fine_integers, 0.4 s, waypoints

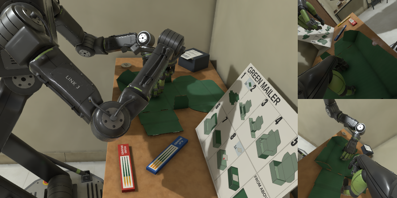R 440 -112 948, 0 0 -100, 18 98 0, 19, tips 17 23 106, 17 70 108, 6 44 74, -10 40 66, -21 40 59. L 450 74 817, 1 0 -100, -5 100 -1, 60, tips 15 -9 124, 21 -84 126, 4 -85 125, -12 -85 122, -28 -87 109. Base. Camera 188 -946 1422, 21 83 -52, 97 -24 2
44002,-11215,94840,-2762,-31292,-76,1852,1678,2333,10648,1689,7017,10802,595,4354,7439,-996,4001,6617,-2110,3955,5893,44996,7353,81733,-815,31334,-79,6039,1490,-925,12449,2081,-8434,12562,412,-8493,12530,-1218,-8537,12178,-2757,-8697,10887,0,0,0

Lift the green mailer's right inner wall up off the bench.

44535,-16361,89265,-5637,-31065,-1113,3015,1581,1555,10744,1592,7796,10801,572,4382,7429,-999,4005,6625,-2145,3970,5850,44820,7430,80466,-787,31413,19,5891,1379,-1130,12422,2105,-8411,12530,411,-8632,12622,-1215,-8500,12103,-2748,-8692,10930,2,2,1
